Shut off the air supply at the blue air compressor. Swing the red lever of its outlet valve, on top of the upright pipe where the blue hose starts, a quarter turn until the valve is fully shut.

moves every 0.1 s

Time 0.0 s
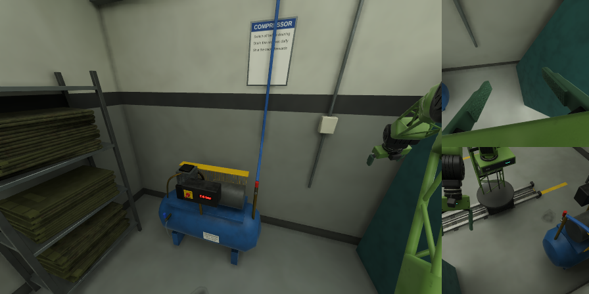C522 R719595425547576545588462473104e620502316

hold
B500505500
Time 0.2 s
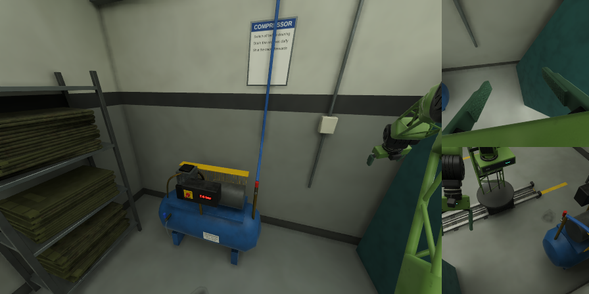C522 R719595426547576545588462473104e620502316

B500516500
B500531500
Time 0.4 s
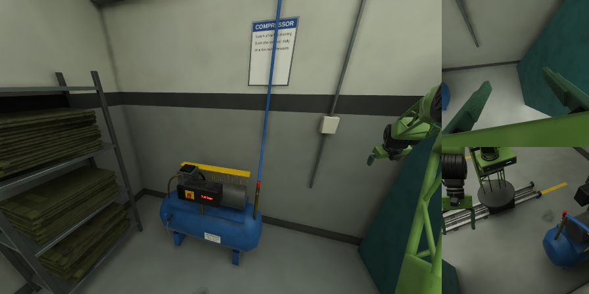C522 R719595425546576545589462473104e622502315

B500543500
B500549500
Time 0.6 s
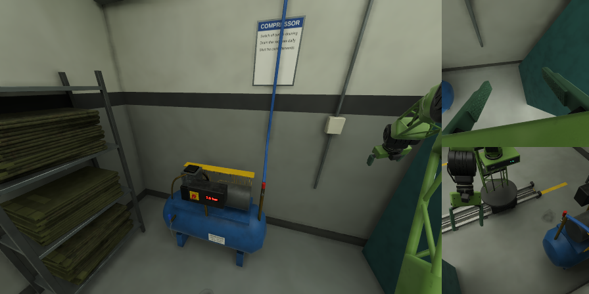C522 R719595425546576545588462473104e620502316

B500548500
B500541499
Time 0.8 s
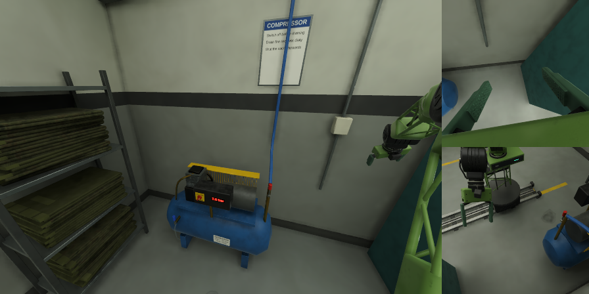C523 R719595426547576545588462473104e620502316

B500529499
B500513500
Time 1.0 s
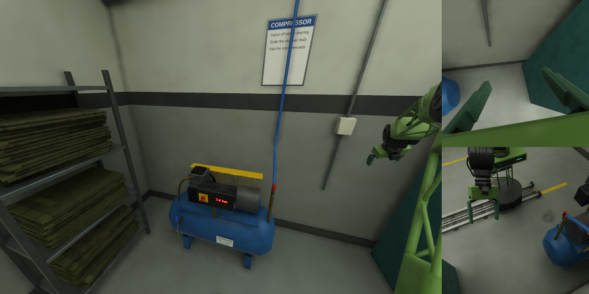C523 R719595426547576545588462473104e621502316

hold
hold
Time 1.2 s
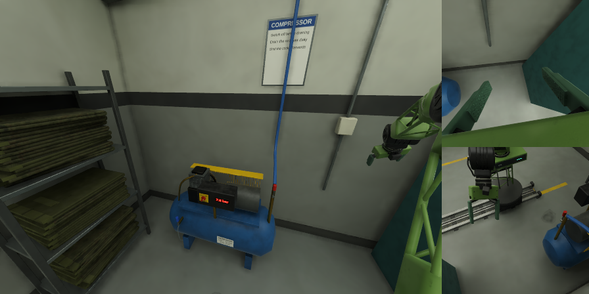C522 R719595426547576545588462473104e620502316

hold
hold
hold
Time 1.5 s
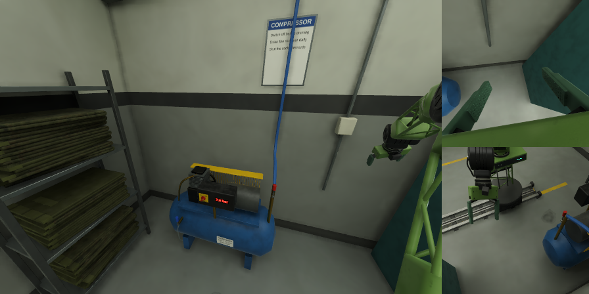C522 R719595425547576545588462473104e620502316

R486506503501498503497
R471513507502496506493
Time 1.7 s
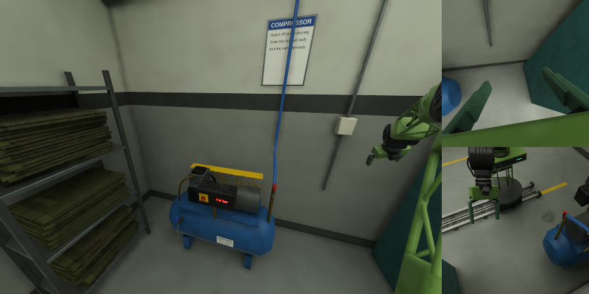C522 R716596426545577546589464474102e620502316

R458518510503494509500
R452522512504493510496
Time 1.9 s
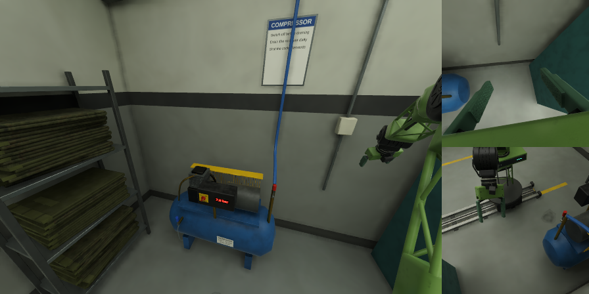C523 R707600428538578549593470477097e618501316

R449523512505493510500
R447523513505494510495
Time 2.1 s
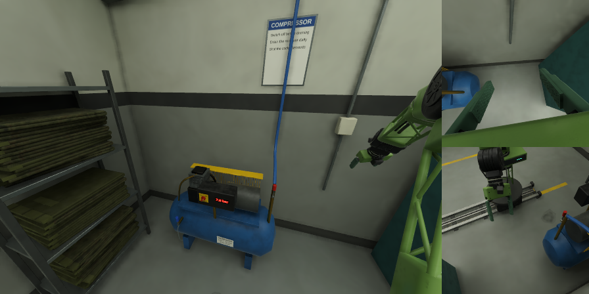C522 R696605431529579554596478481093e615500316

R448523512504494509500
R448523512504494508496
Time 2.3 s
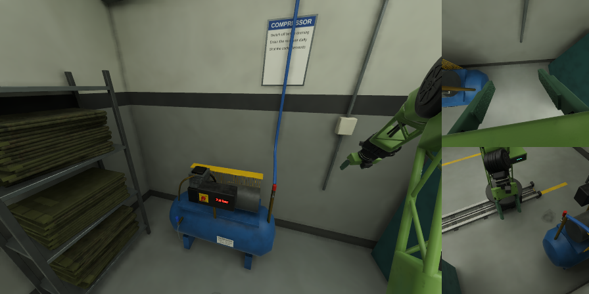C522 R685610434522579558598484484088e613500317

R449523512505496508500
R449522512505496507496
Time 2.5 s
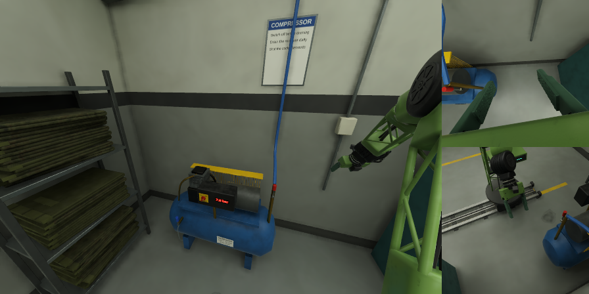C522 R673615436515578561599491487084e610500319

R449522512504497506500
R450522511503497505495
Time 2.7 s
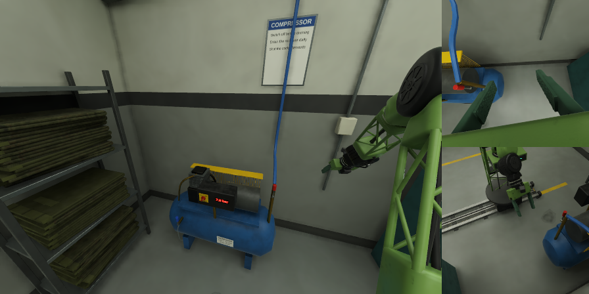C522 R662620439511576564599495489080e607500322

R450522511502498504500
R451522511502498504496
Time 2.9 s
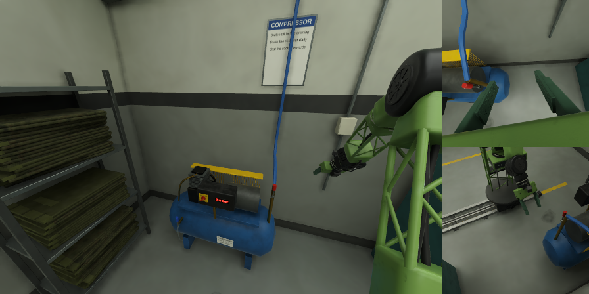C522 R651625441508575565600498490075e604501324

R451523511502498503500
R452523511501499502495
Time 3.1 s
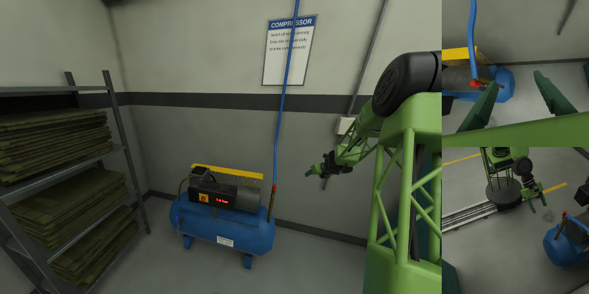C522 R640630444505574567600501492071e600502328

R451523510
R451522510
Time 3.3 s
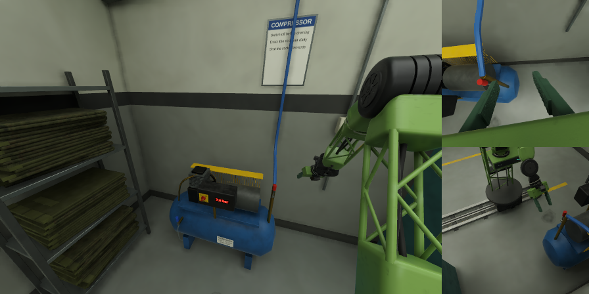C522 R629635446504574567600501492066e596503332

R452523510
R452523510499499500500
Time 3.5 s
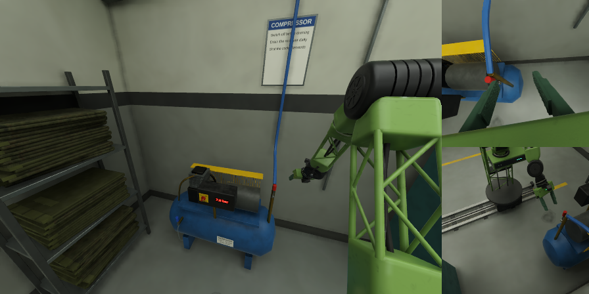C522 R621639448504574567600501492066e591504336

R452523510498499500500
R454522510498499499497
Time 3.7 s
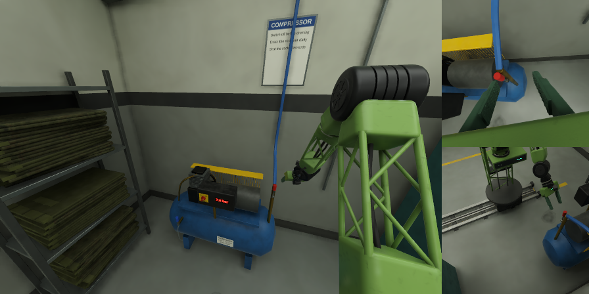C522 R610644450504575566600501493066e586506341

R464517507498500499500
R477511504
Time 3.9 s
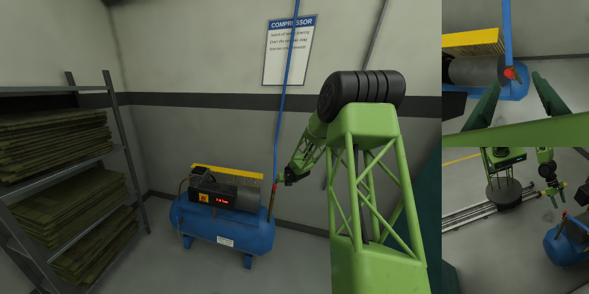C523 R601649452504576565600500493063e581508344

R489505501
hold
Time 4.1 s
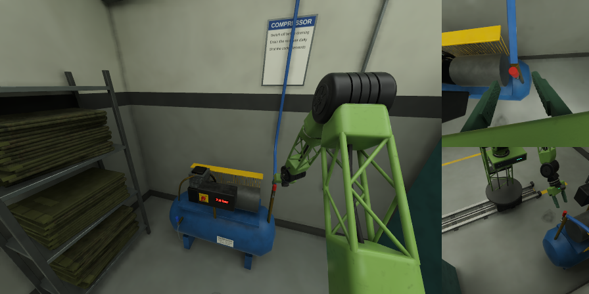C522 R597650453505577564600500493063e580509346

hold
hold
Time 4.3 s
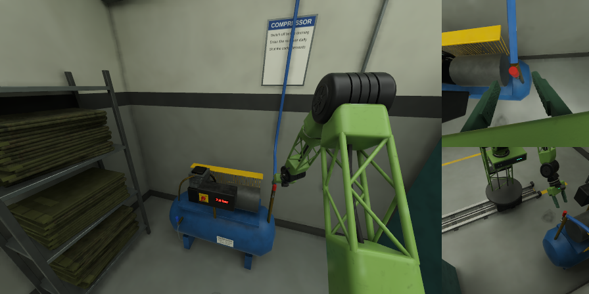C522 R597651453505577564600500493063e579509346

R499512507
R499524514500500500491
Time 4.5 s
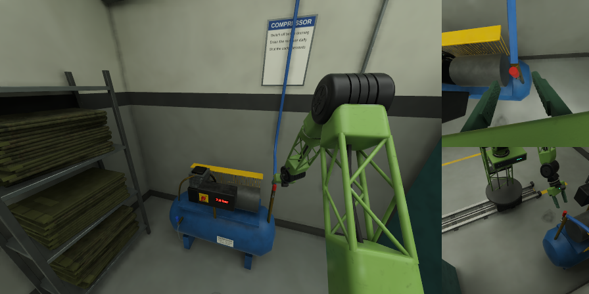C522 R596652454504576564600500493063e580510348

R499532519
R499528518500500500484
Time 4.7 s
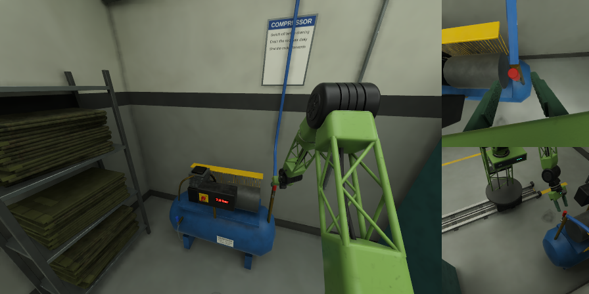C523 R596659458504577564600500493054e580515353

R499523516
R500516512500500500465
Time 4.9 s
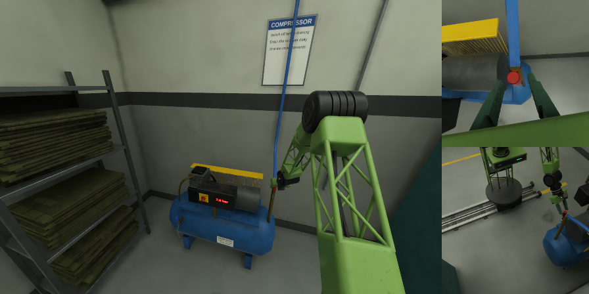C523 R596665461504577564600500493046e581520358

R501507507
R500504503
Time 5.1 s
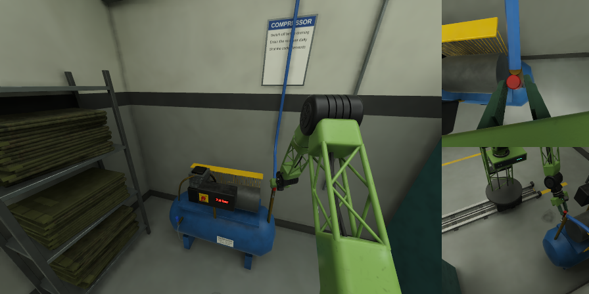C523 R596667463504577564600500493026e581522360

R500501500
hold
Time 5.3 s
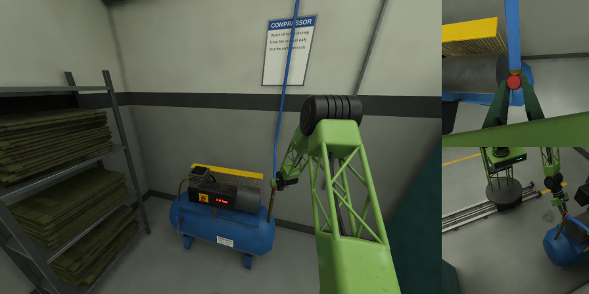C522 R596667463504577564600500493024e581522360

hold
R503501500502500504500
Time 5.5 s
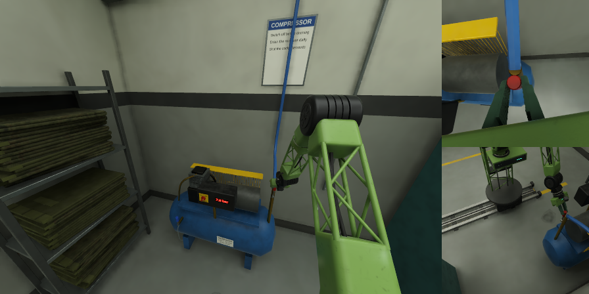C522 R596667463504577564600500493024e581522360

R506501499503500508500
R508501498503500512500
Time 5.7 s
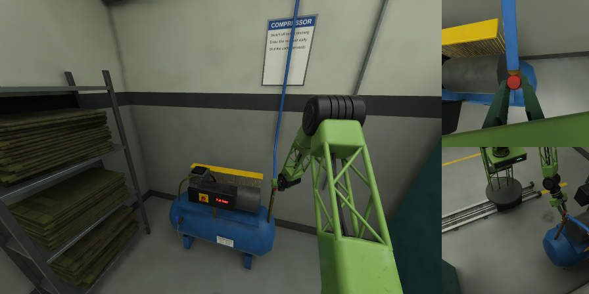C522 R597667463501576565600505493024e584522360

R511502498504500514500
R512503498505500516500
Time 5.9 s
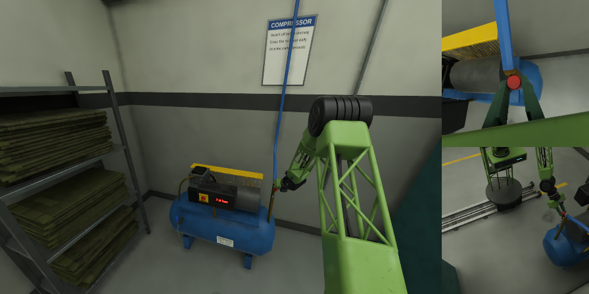C522 R599667462491573568598518494024e589523360

R513504497505500517500
R512505497504500518500
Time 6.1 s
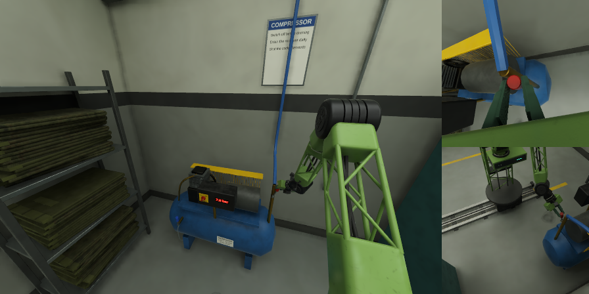C522 R601667462483569570596528495024e595525360

R512506498504500518500
R512507498505501518500
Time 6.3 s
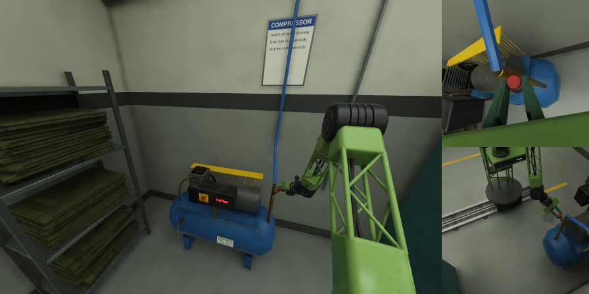C522 R603668461474564572591542496024e602529361

R511508498505501518500
R511509498505500518500
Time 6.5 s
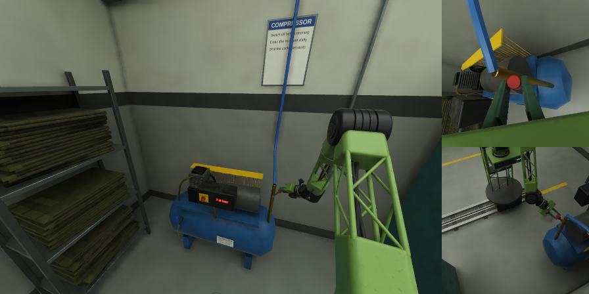C522 R606670460464554576582557499024e609533363

R510509499505500518500
R509510499505500518500
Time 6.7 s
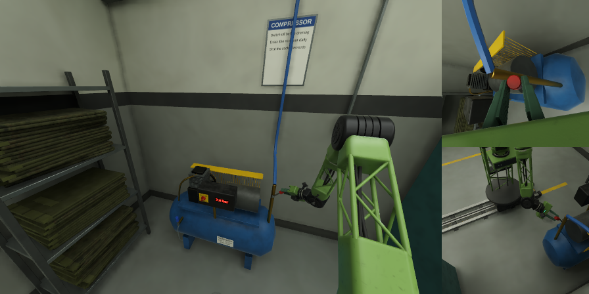C522 R608672459456545578573568501024e615539365

R508510500505500518500
R508511500505500518500
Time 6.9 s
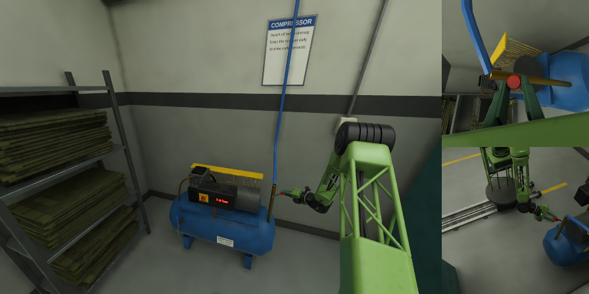C522 R610674459450535579563578504024e621545368

R507512500505500518500
R506512500505500518500
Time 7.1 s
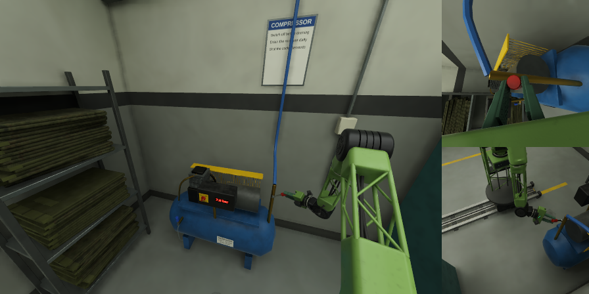C522 R612676458446525580551586508024e626553370

R505512501505500518500
R504513501505500518500
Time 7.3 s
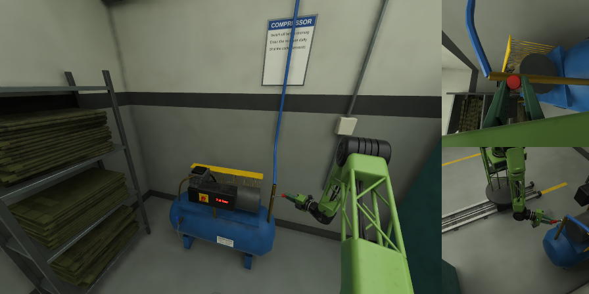C522 R613678458444517581542590510024e631560373

R503513501505500519500
R502513502504500518500
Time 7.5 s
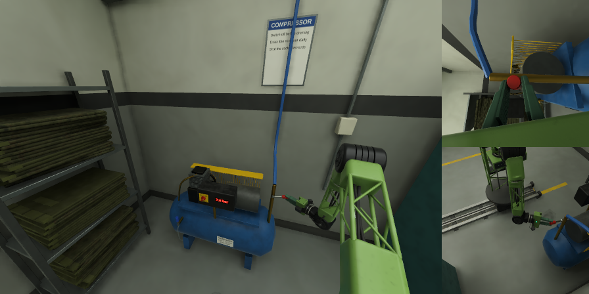C522 R614681458442502582525596515024e634569377

R501512502504500516500
R500510502504500514500
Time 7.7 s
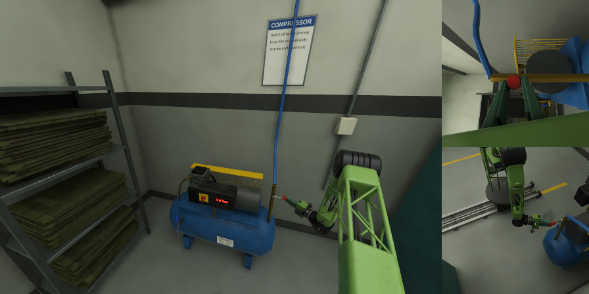C522 R614683458442494581515597518024e636577380

R500508502503500511500
R499505502502500507500
